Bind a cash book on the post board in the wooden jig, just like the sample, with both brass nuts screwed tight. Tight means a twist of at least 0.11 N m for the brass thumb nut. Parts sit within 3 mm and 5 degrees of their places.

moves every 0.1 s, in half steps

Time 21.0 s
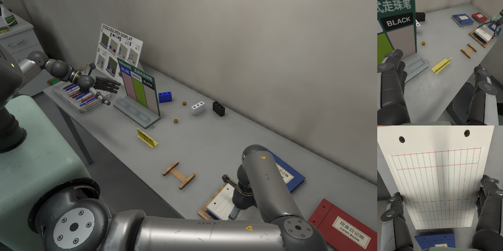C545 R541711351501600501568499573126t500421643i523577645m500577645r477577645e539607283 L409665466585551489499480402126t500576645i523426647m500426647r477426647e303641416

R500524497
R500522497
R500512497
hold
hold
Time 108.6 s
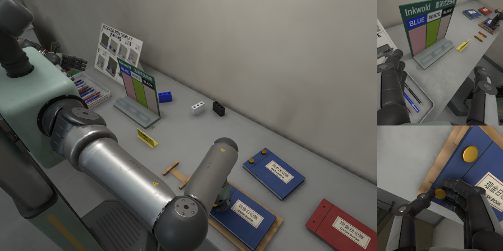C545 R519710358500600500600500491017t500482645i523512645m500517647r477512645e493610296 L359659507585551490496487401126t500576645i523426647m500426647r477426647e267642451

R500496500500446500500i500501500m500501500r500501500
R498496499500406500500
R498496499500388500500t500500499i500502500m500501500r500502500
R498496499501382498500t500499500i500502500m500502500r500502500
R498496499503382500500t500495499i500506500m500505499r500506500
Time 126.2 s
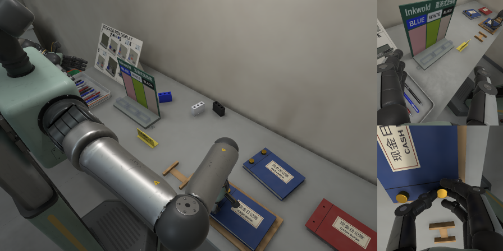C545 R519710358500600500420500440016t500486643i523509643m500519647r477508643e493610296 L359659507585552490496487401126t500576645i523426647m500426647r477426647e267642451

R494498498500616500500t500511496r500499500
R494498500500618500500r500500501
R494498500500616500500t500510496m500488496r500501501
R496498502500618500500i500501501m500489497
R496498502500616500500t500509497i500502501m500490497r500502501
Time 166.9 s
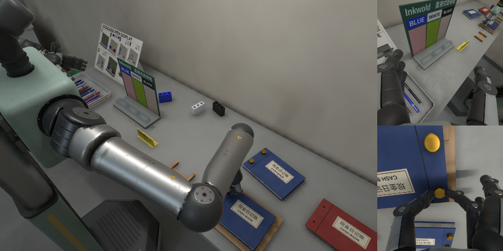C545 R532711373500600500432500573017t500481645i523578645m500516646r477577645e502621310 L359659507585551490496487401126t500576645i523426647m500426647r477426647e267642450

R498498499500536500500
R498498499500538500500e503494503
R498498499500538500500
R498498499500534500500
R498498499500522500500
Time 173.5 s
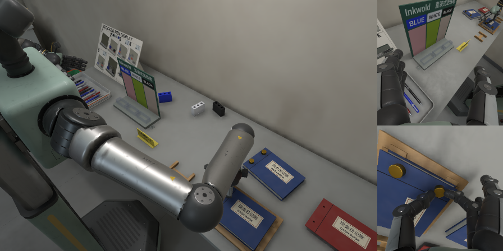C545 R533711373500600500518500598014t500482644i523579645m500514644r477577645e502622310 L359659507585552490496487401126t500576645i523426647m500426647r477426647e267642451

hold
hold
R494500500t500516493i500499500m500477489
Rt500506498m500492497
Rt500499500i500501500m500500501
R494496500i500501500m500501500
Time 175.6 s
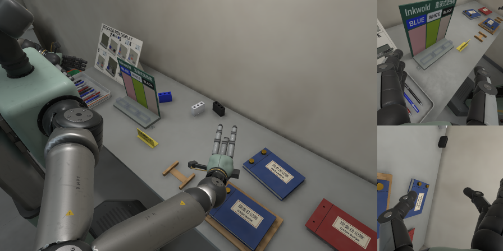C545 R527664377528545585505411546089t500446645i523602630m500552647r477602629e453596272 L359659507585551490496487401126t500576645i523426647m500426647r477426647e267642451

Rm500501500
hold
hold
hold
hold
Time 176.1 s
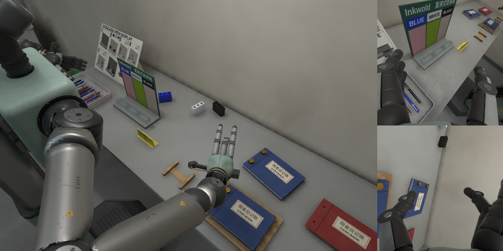C545 R527664377529545585505411546089t500445645i523602629m500553647r477602629e453596272 L358659507585551490496487401126t500576645i523426647m500426647r477426647e267642451

hold
hold
hold
hold
hold
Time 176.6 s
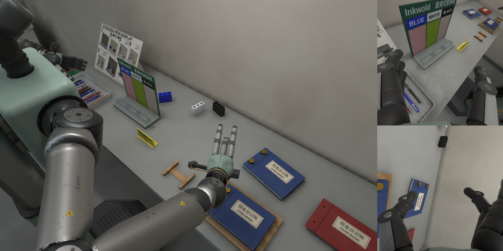C545 R527664377529545585505411546089t500445645i523602629m500553647r477602629e453596272 L358659507585551490496487401126t500576645i523426647m500426647r477426647e267642451

done
